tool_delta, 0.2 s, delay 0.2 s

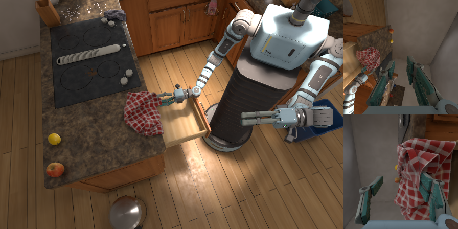R -73 1018 603, -98 9 -19, 9 100 2, 85. L 269 617 278, -97 24 5, -25 -96 -13, 30. Camera 1970, 0 90 44, 100 0 0

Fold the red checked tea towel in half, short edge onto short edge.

R498498513 L500500500
